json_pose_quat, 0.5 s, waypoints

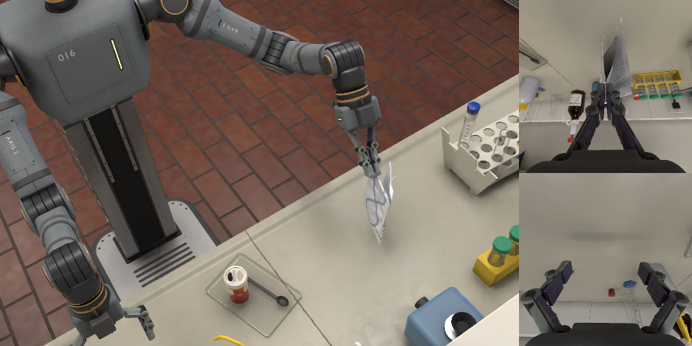R 642 -216 1017, 27 -1 -96, 0 100 -1, 106. L 604 380 1077, 57 -10 -82, 15 99 -1, 2. Camera 1173 -160 2029, -56 28 -78, 53 84 -8
{"right": {"position": [0.642, -0.216, 1.017], "rotation": [0.138, 0.000, 0.990, -0.003], "gripper": 0.106}, "left": {"position": [0.604, 0.380, 1.077], "rotation": [0.303, 0.072, 0.950, -0.028], "gripper": 0.002}}

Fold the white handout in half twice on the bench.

{"right": {"position": [0.642, -0.217, 1.016]}, "left": {"position": [0.621, 0.360, 1.086], "rotation": [0.315, 0.298, 0.878, 0.203], "gripper": 0.000}}
